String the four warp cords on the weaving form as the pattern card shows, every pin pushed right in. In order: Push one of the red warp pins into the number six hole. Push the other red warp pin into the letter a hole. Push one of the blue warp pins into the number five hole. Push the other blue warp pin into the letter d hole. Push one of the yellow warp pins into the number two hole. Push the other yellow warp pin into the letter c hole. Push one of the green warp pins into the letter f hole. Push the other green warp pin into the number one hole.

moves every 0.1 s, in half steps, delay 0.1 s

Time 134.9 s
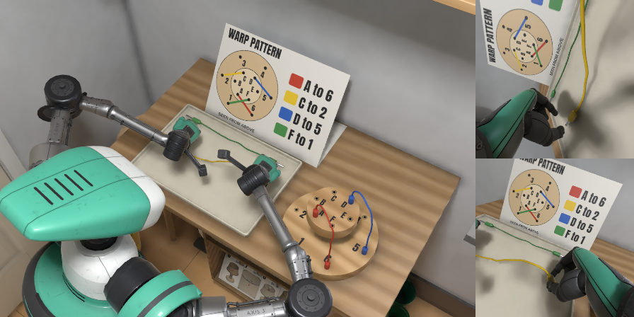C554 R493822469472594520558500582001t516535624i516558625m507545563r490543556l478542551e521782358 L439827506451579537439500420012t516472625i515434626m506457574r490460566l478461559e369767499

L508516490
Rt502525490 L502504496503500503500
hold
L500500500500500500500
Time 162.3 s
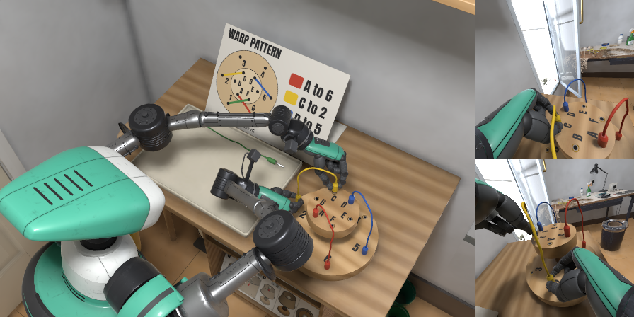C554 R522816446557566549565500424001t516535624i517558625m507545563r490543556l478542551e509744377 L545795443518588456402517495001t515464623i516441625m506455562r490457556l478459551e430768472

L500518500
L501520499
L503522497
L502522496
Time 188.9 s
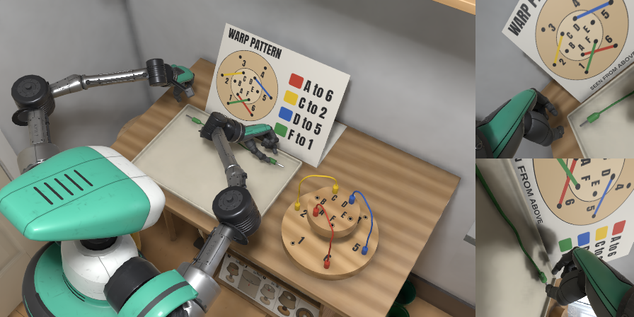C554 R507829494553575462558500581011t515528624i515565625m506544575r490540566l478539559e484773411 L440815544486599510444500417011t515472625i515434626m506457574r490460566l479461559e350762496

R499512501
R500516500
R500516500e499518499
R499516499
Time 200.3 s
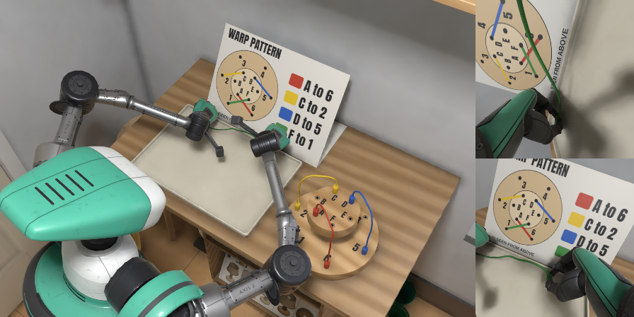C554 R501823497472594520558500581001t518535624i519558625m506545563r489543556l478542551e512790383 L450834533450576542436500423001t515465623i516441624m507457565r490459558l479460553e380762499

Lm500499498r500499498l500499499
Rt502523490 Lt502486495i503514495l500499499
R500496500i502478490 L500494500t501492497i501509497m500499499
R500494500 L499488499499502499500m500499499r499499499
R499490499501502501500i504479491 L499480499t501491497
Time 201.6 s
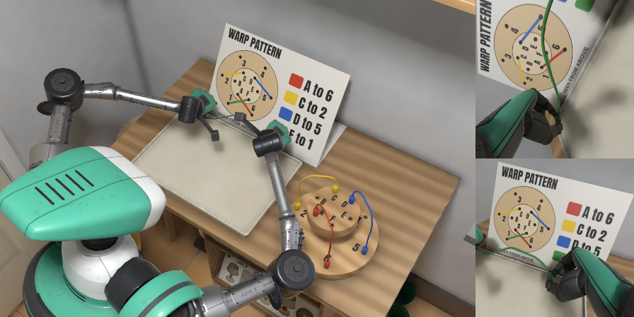C554 R501814495466590528561499579002t519535624i516559625m506545563r490543556l478542550e514789379 L452822529463588531435499424003t515465623i516441625m507455562r490457556l478458551e370760498

R507456478508504512500t498510497 L513468470480502478500
R507452475509504510500 L515470465479502476500
R506454471508504509500 L515470465478500479500
R506456471508504509500 L513470464478500479500
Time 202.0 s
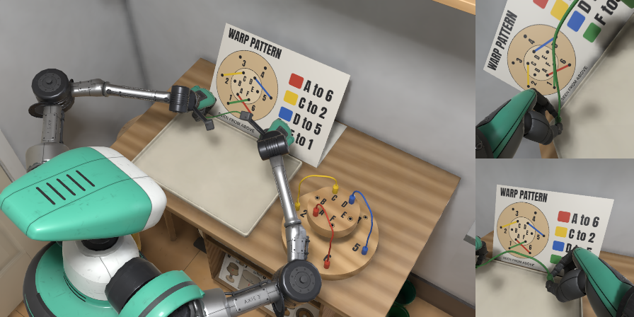C554 R502805490460585535564499577002t517535624i516559625m506545563r490543556l478542550e517789373 L455816522479596518433499426003t515465623i516441625m507455562r490457556l478458551e363759498

R507456472508504512500 L512470465480502478500e473498494
R507458472508504512500 L510470464480502478500
R504456469508504509500 L512466462480502478500
R506456462507504507500 L512466460478502479500
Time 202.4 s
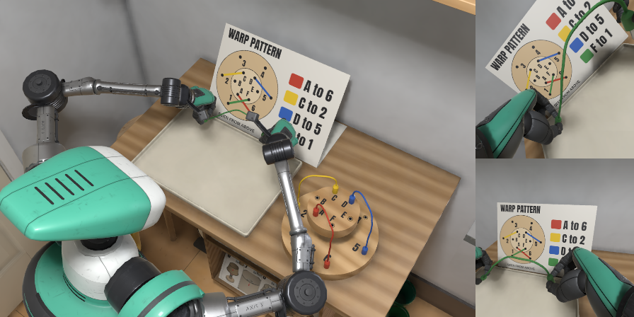C554 R503796485455580541567499575002t516535624i516559625m506545563r490543556l478542550e519787366 L459810514494600503432499426003t515465623i516441625m507455562r490457556l478458551e358759497

R511452458507502507500 L512462457478502479500
R514450455507502507500t500511496i502489496 L514462453481502479500
R514448455505504509500t500513496i502488496 L515464448481502479500
R515448454505504509500 L516466443478502479500
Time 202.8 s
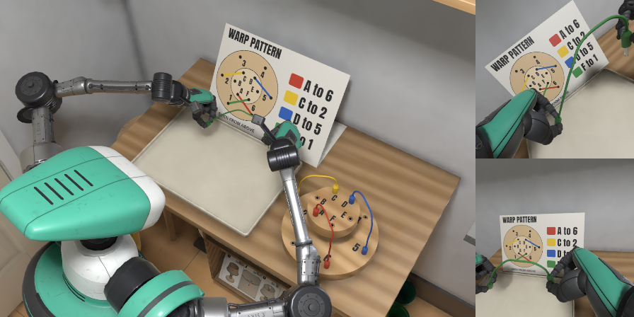C554 R505786476452575546569498573002t516535624i516559625m506545563r490543556l478542550e521786358 L462802505510599488431498428003t515465623i516441625m507455562r490457556l478458551e354760496

R515450451507502507500 L514468441478502479500
R517454450507502507500 L517474441481502479500e490498495
R520462450507502507500 L520478442481502479500
R522470450505502506500i503486495 L523488442480502481500
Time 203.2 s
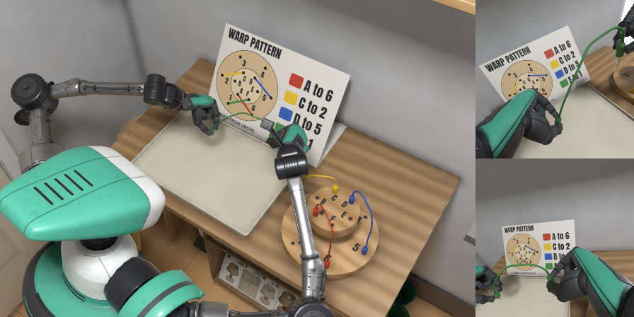C554 R508775466450570551571499571002t516535624i516559625m506545563r490543556l478542550e522783349 L466796492524594474430499429003t515465623i516441625m507455562r490457556l478458551e352761496

R525478453505502506500t501514495i503485494 L526496442481502482500
R528486456t501515495i502484494 L527502441487502485500
R532490455500496503500 L531502442489500488500
R531492453499494501500t501516494 L534502442492500491500e532488506
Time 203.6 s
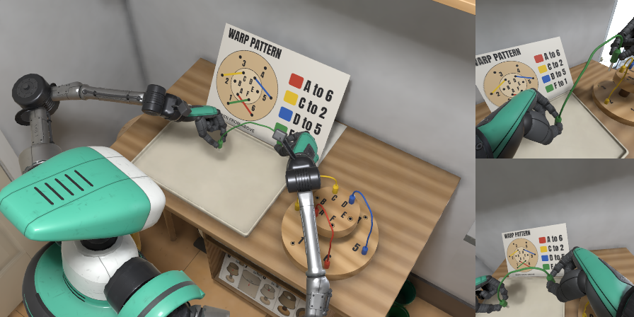C554 R513770457448566555572499570002t516535624i516559625m506545563r490543556l478542550e522783339 L472794479535586463429499430003t515465623i516441625m507455562r490457556l478458551e353761496

R529492452 L536502438492500491500
R528490450500496500500 L537502437493500493500
R531492451500494500500 L539504433493502493500
R535492452 L542504433492502491500e556490503
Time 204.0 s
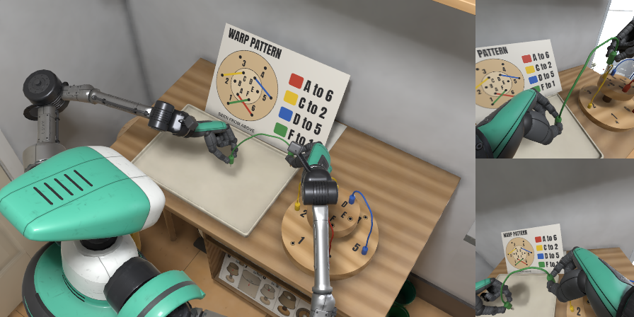C554 R519769446446566553570500572001t515535624i516559625m506545563r490543556l478542550e520782331 L479794466541581458429499430003t515465623i516441624m507455562r490457556l478458551e361759498

R536494457500496500500e493502474 L543504434492500491500
R535494458500496500500 L541504438492500491500
R535498458499494501500 L543506443493500493500t501489497i502510497
R535494461 L544504447495502494500t501491497i502509497e561498496
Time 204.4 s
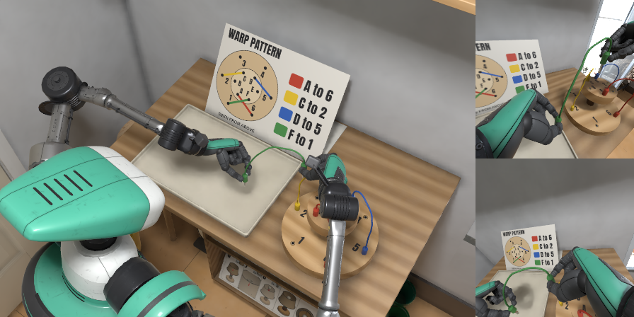C554 R527768436444566551567500574001t515536624i516559625m506545563r490543556l478542550e518782324 L488795452545576453428499430003t515465623i516441624m507455562r490457556l478458551e374758498

R533500462500496500500e494496481 L542508448496504496500
R533502462500496500500 L545512449497504497500
R533500462500496500500 L548510449500506497500i501509497
R532506463500496500500 L546520450500506500500t501490497i501510497
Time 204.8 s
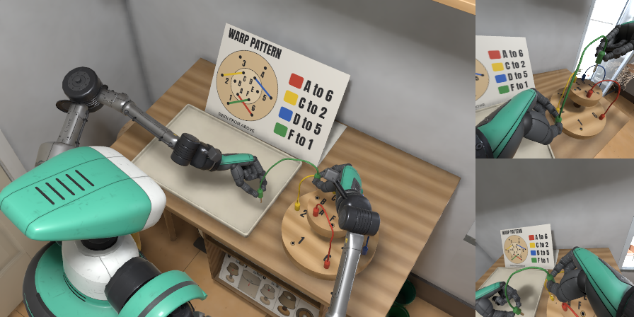C554 R534767428443565549565500576001t515536624i516559625m506545563r490543556l478542550e517782320 L498797440546573450427500432002t515465623i516441625m507455562r490457556l478458551e388758496

R533506465500496500500 L546522456500506500500t501487496i501513496
R531506469500496500500 L540522461500506500500t501489497i501511496e553508482
R524506473499496499500 L533520465t501487496i502513495
R518504478 L524514473500502497500t502485495i503515494
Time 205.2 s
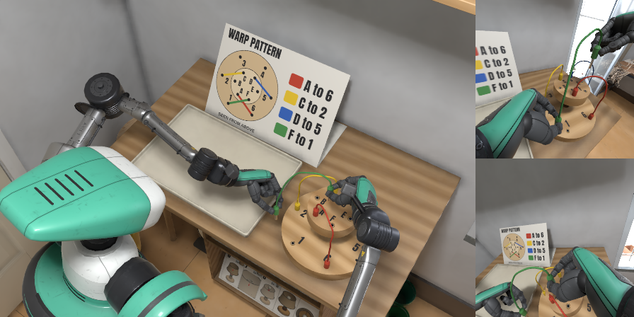C554 R541768421441565548563500578001t515536624i516559625m506545563r490543556l478542550e516782317 L508801430543573448423499436002t515465623i516441625m507455562r490457556l478458551e401760493

R514502485500498500500 L516508482500502497500t501491497i501508497
L509504492
R501500499
hold
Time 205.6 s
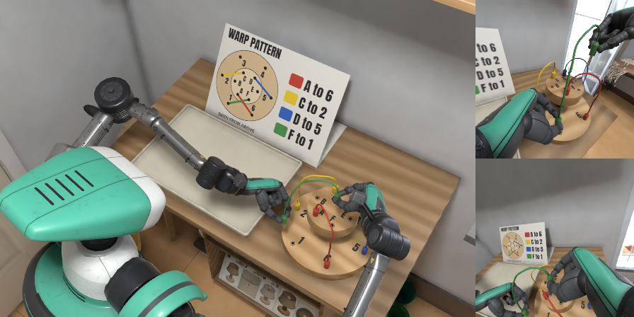C554 R544769417441566547561500579001t515536624i516559625m506545563r490543556l478542550e516782317 L512804426543573447422500437002t515465624i516441624m507455562r490457556l478458551e406762490

hold
R500506500
R501512501500498500500
R503520503501496501500
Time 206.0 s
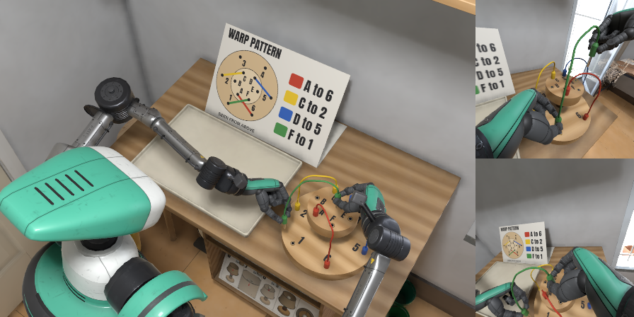C554 R544770417441566546561500579001t515536624i516559625m506545563r490543556l478542550e515782316 L512804426543573447422500437002t515465624i516440624m507455562r490457556l478458551e406762490

R503528503501496501500
R503530503501496501500
R501530501503496503500
R501530501503496503500
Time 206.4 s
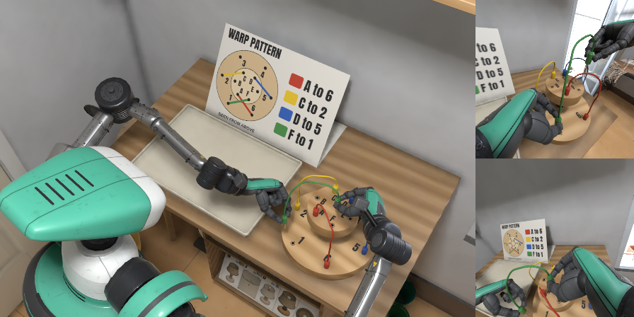C554 R545776418438564545559500581001t515536624i516559625m506545563r490543556l478542550e515783316 L512804426543573447422500437002t515465624i516440624m507455562r490457556l478458551e406762490

R500530500503496500500
R497528497
R496530496500498500500
R492528494
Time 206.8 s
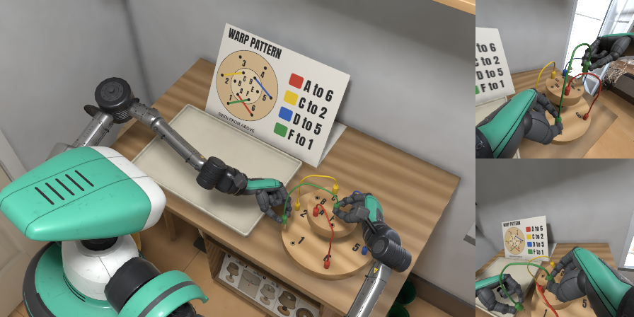C554 R545782418437563545557499582001t515536624i516559625m506545563r490543556l478542550e514785315 L512804426543573447422500437002t515465624i516440624m507455562r490457556l478458551e406762490

R492526494501498501500
R495520494
R495514494
R497506497
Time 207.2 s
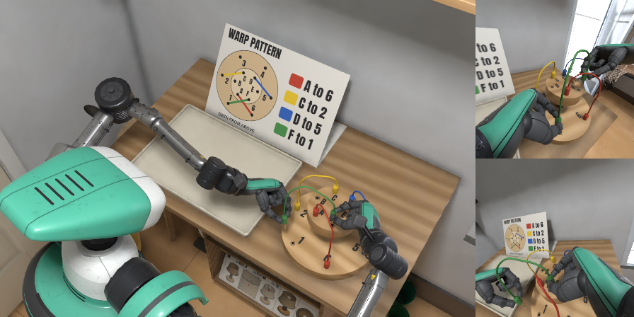C554 R543788417436562545556499583001t515536624i516559625m506545563r490543556l478542550e513785312 L512804426543573447422500437002t515465624i516440624m507455562r490457556l478458551e406762490

hold
hold
R500502500
R500504503e501496501
R500506503
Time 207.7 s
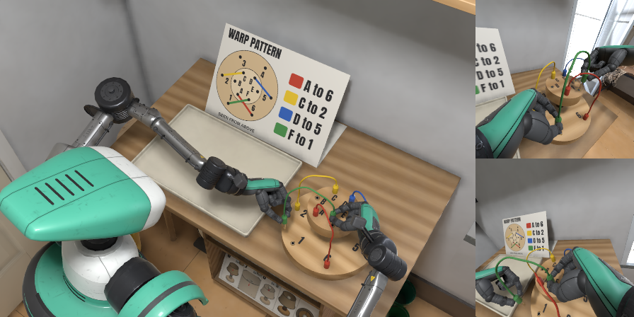C554 R543788416436562544556499583001t515536624i516559625m506545563r490543556l478542550e512785311 L512804426543573447422500437002t515465624i516440624m507455562r490457556l478458551e406762490

R500504500
R500504500
R501502501
hold
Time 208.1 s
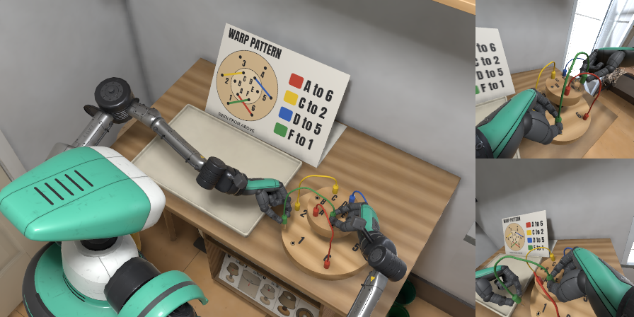C554 R543789417436562544556499583001t515536624i516559625m506545563r490543556l478542550e512784311 L512804426543573447422500437002t515465624i516440624m507455562r490457556l478458551e406762490

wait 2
R499500501
R499502501
R499504501
R500504500
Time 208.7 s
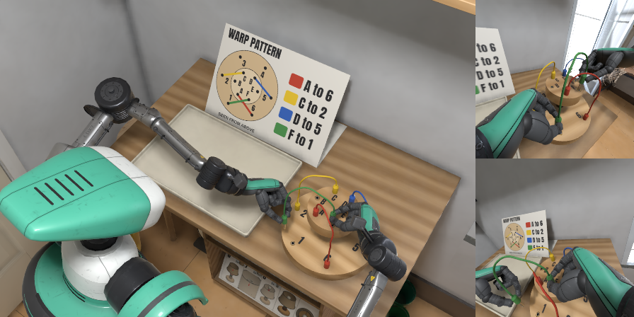C554 R543790417436562544556499583001t515536624i516559625m506545563r490543556l478542550e512785311 L512804426543573447422500437002t515465624i516440624m507455562r490457556l478458551e406762490

R499506499
R499508499
R500510500t502517494i504481493
R500512500t502520492i504479491
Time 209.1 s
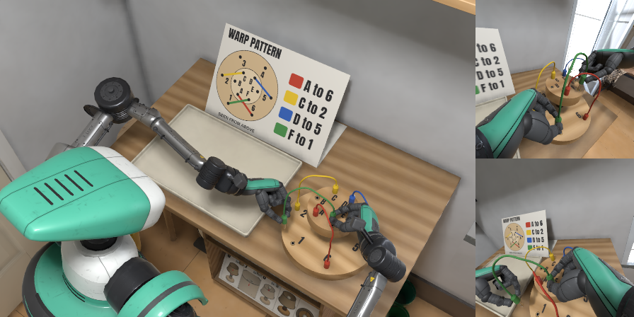C554 R543790417436562545556498583001t516536624i516559625m506545563r490543556l478542550e512785311 L512804426543573447422500437002t515465624i516440624m507455562r490457556l478458551e406762490

R500512500t502522491i504477489
R500510500t501523491i501477489
hold
Ri503485493
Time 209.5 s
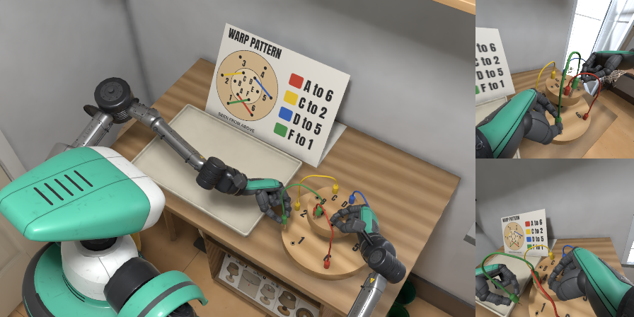C554 R543792417436562545556499583000t516542622i517551622m506545563r490543556l478542550e512785311 L512804426543573447422500437002t515465624i516440624m507455562r490457556l478458551e406762490

Rt499495502i499507503m500499511r500497510l501497509
Rt499498502i499504503
Rt499500502
R500500500t500503501i500498501
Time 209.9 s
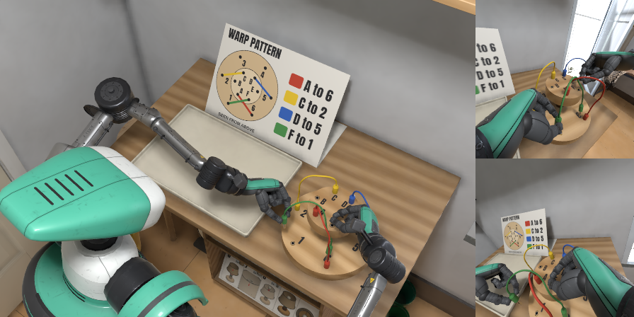C554 R543792417436562544556499583000t515539623i516555625m507543572r490540563l479539557e512785311 L512804426543573447422500437002t515465623i516440624m507455562r490457556l478458551e406762490

Rt500504500i500496500
Rt500502499i500495499
Rt501512495i502488495m500500499r500500499l500501499
Rt502522491i504479490m500500497r500500497l501500497
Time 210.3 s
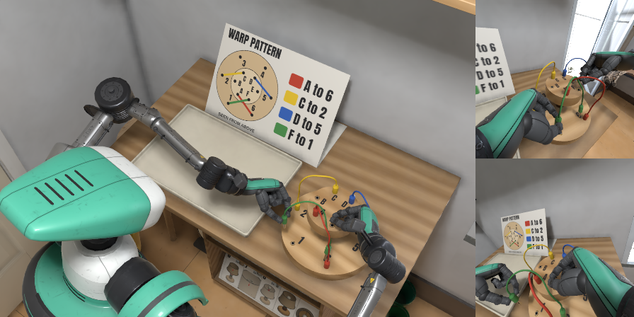C554 R543792417436562544556499583000t515541625i516554626m506544574r490540566l479539559e512785311 L512804426543573447422500437002t515465623i516440624m507455562r490457556l478458551e406762490

Rt503526489i505476488l501500497
Rm500500497r500500497l501501497
Rm500500497r500500497l501500497
Rt504524489m500500497l500500498
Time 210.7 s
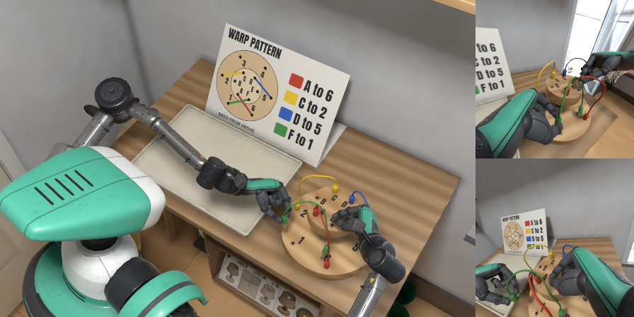C554 R543792417436562544556499583000t514544624i516552625m506544571r490540562l479539556e512785311 L512804426543573447422500437002t515465623i516440624m507455562r490457556l478458551e406762490

Rm500500497r500501497l500500498
Rm500500497r500501497l500501498
Rm500500497l500501498
Rt504522490i504477489
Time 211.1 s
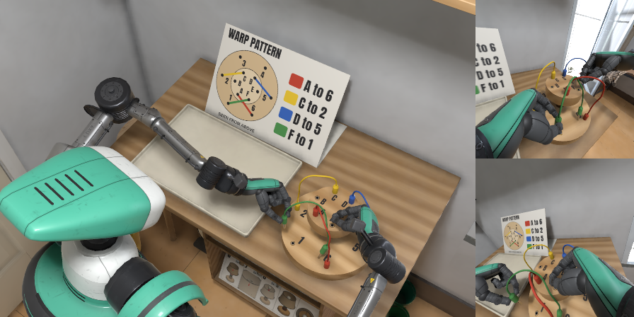C554 R543792417436562544556499583000t513545624i516553625m507544567r490541559l479540553e512785311 L512804426543573447422500437002t515465623i516440624m507455562r490457556l478458551e406762490

Rt503511495i502487494m500500502r500500502l500500502
Rt502496499i500501498m500498505r500499504l501499505
Rt501489501i499507500m500499508r500499507l500499504
Rt501491501i499507501m500500505
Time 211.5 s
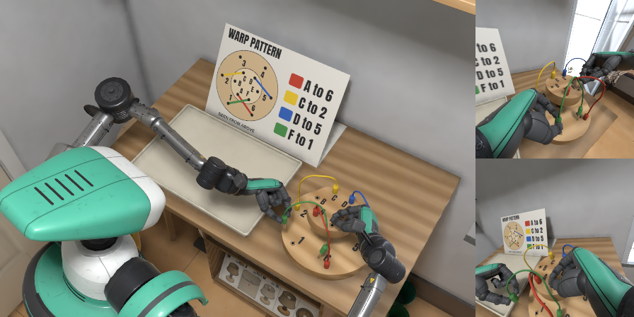C554 R543792417436562544556499583000t514541623i516554624m507543569r490540561l479539556e512785311 L512804426543573447422500437002t515465623i516440624m507455562r490457556l478458551e406762490

Rm500501504r500501503l500500502
Rr500501502
Ri500501500l500500502
Rt500496500i500503500l500500502
Rt500493500i499506500
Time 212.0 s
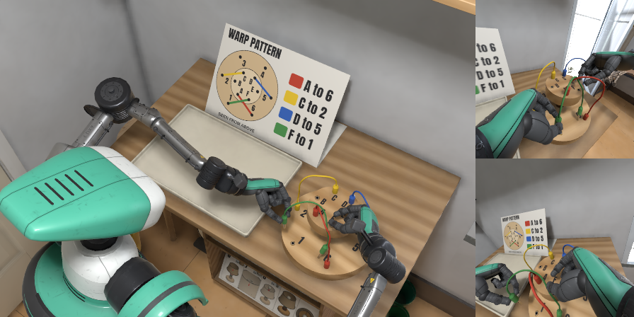C554 R543792417436562544556499583003t515534625i516560626m507543574r490540566l479539558e512785311 L512804426543573447422500437002t515465623i516440624m507455562r490457556l478458551e406762490

hold
Rt500497500
hold
Ri500501500
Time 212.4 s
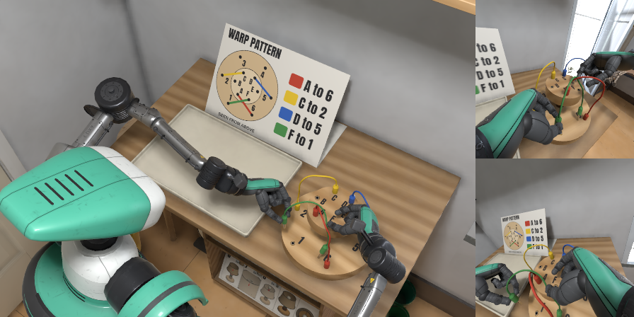C554 R543792417436562544556499583012t515527625i515566626m507544574r490541566l479539560e512785311 L512804426543573447422500437002t515465623i516440624m507455562r490457556l478458551e406762490

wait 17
Lt500491498i502510497
hold
hold
R503498497 L500498500
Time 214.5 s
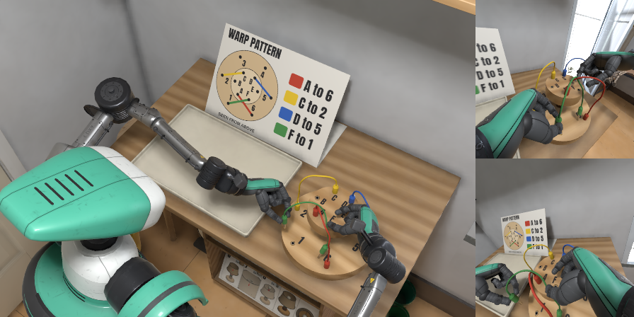C554 R543792417436562544556499583012t515527625i515566626m507544574r490541566l479539560e512785311 L512804426543573447422500437002t515465624i516441625m507455562r490457556l478458551e406762490

R507494496 L500496500
R509488495 L500494500
R512486495 L500492500
R515482492 L501488501
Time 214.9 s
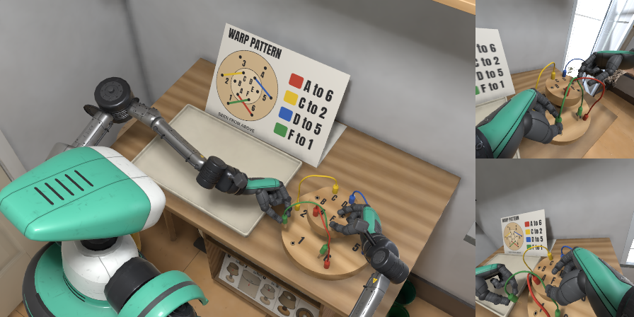C554 R545791416436562544556499583012t515527625i515566626m507544574r490541566l479539560e512785311 L512803426543573447422500437002t515465624i516441625m507455562r490457556l478458551e406761490

R516480491 L503486500
R518480490 L503484500501500501500
R516480488 L501482499e503482494
R518478487 L501476499503500503500
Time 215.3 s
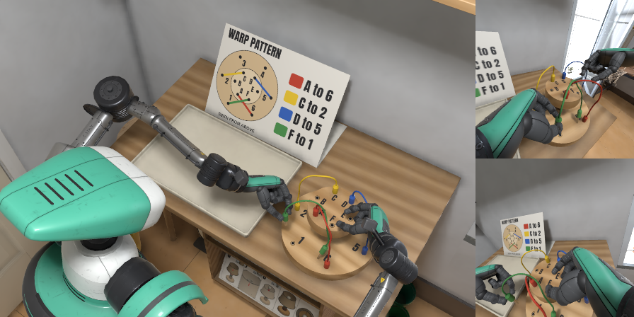C554 R549787414436562545556499583012t515527625i515566626m507544574r490541566l479539560e513785313 L513800427543574447422500437002t515465624i516441625m507455562r490457556l478458551e406760490

R519478488 L502472496503498503500
R519474485 L503464497504498502500
R516478485 L501464499506498503500
R513482488 L504460499504498504500e505470488
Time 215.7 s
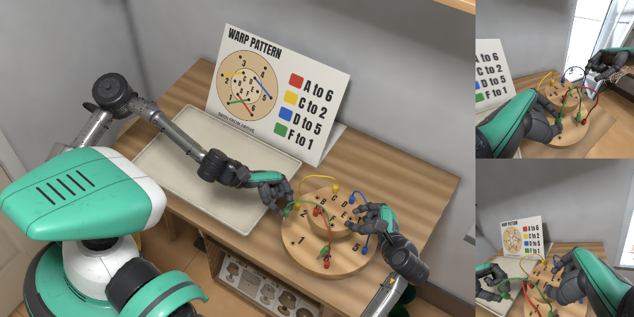C554 R553782411436562545556499583012t515527625i515566626m507544574r490541566l479539560e515785315 L513794426542576450423500436002t515465624i516441625m507455562r490457556l478458551e407756488

R510486491e503492506 L504458499504498504500
R506494495 L507456499504498504500t502491497i501509497
L506454497504498502500
L503464497504498504500
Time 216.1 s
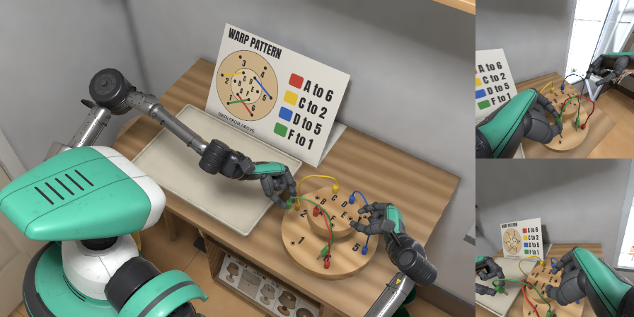C554 R555780410436562545556498583012t515527625i515566626m507544574r490541566l479539560e515784316 L514785426540578453424500435002t515465624i516441625m507455562r490457556l478458551e408748485

L504460499
L507462499503498503500
L510464496506498503500
L513464494506498503500
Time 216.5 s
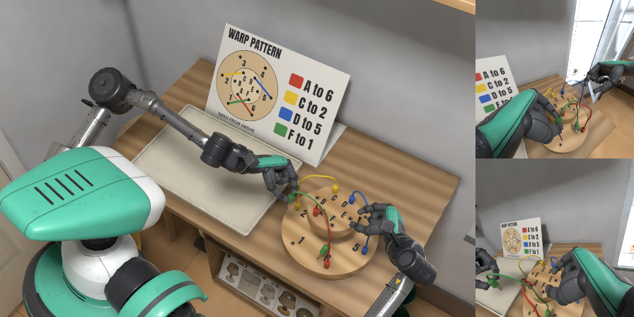C554 R555780410436562544556499583012t515527625i515566626m507544574r490541566l479539560e515784316 L515778426539580455425500434002t516465624i516441625m507455562r490457556l478458551e409745483

L516464494504498504500
L516462494503498503500
L517460492504498502500
L517464492504496502500
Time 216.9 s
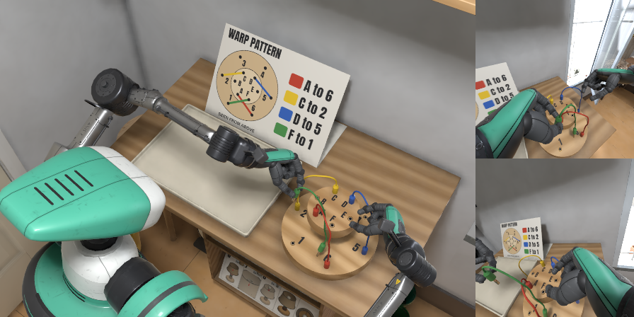C554 R555780410436562544556499583012t515527625i515566626m507544574r490541566l479539560e515784316 L519770425538583458426500433002t516465624i516441625m507455562r490457556l478458551e413742479

L519468491504496504500
L519470494
L520472495504498502500e516482472
L517474498504498502500
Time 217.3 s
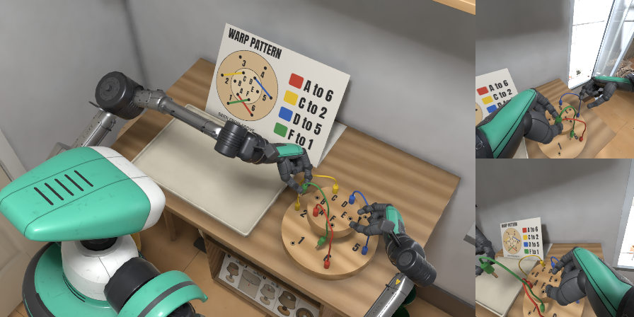C554 R555780410436562544556499583012t515527625i515566626m507544574r490541566l479539560e515784316 L523763423536585461427499431002t516465624i516441625m507455562r490457556l478458551e417739473

L516474497504498502500
L513480496
L511480498503500503500
L513480499
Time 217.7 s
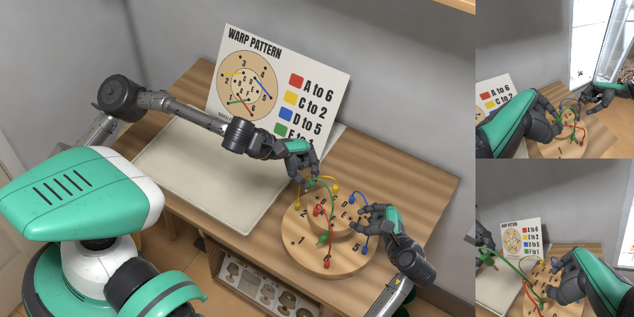C554 R555780410436562545556499583012t515527625i515566626m507544574r490541566l479539560e515784316 L526759423535586464428500431002t516465624i516441625m507455562r490457556l478458551e420736468

L513480499501500501500
L511480498503500500500
L511482498503500500500
L511484498501500501500
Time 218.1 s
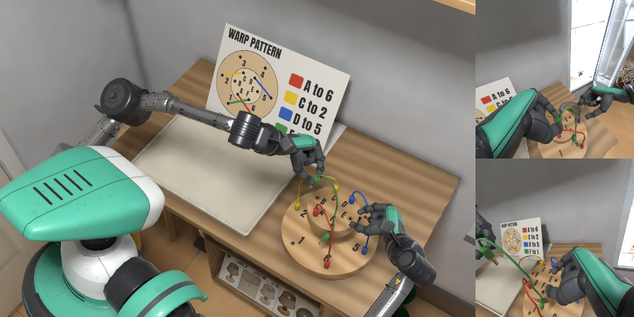C554 R555780410436562544556499583012t515527625i515566626m507544574r490541566l479539560e515784316 L529755423534587465428500431002t516465624i516441625m507455562r490457556l478458551e422735464

L510488499501498501500
L506492500
L503494500501500501500
hold
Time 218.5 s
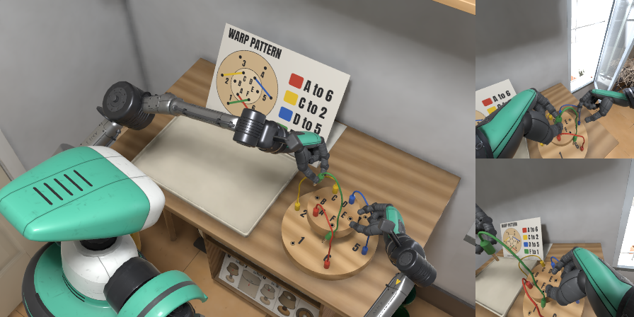C554 R555780410436562544556499583012t515527625i515566626m507544574r490541566l479539560e515784316 L531753423533588466428500430002t516465624i516441625m507455562r490457556l478458551e424735461

hold
hold
hold
hold
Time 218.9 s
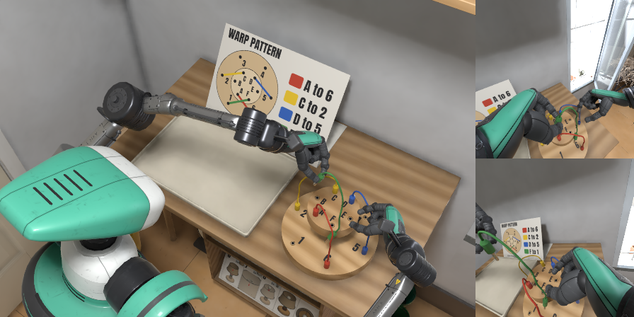C554 R555780410436562544556499583012t515527625i515566626m507544574r490541566l479539560e515784316 L531752422532588466428500431002t516465624i516441625m507455562r490457556l478458551e424735460

Lt500491497
hold
hold
hold
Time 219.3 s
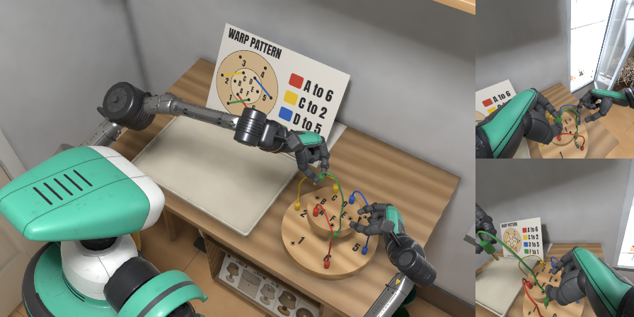C554 R555780410436562544556499583012t515527625i515566626m507544574r490541566l479539560e515784316 L531752422532588466428500431002t515465624i516441625m507455562r490457556l478458551e424735460

hold
hold
hold
hold
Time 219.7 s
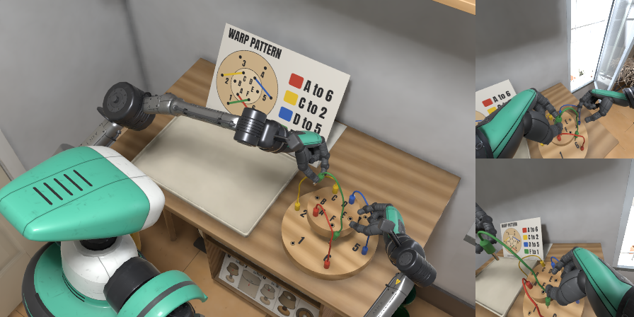C554 R555780410436562544556499583012t515527625i515566626m507544574r490541566l479539560e515784316 L531752422532588466428500431002t515465624i516441625m507455562r490457556l478458551e424735460

L500498500
hold
hold
hold
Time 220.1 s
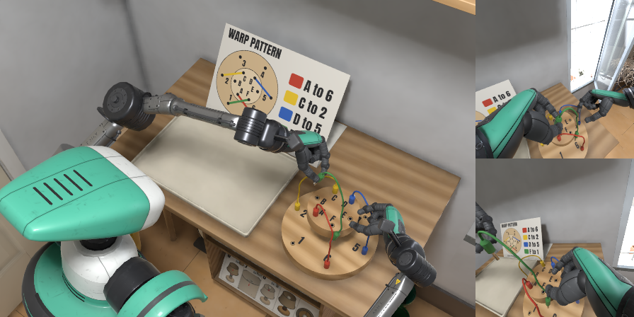C554 R555780410436562544556499583012t515527625i515566626m507544574r490541566l479539560e515784316 L531752422532588466428500431002t515465624i516441625m507455562r490457556l478458551e424735460

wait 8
L500496500
L500492500
L499486499
L497482497
L496480498e493486490
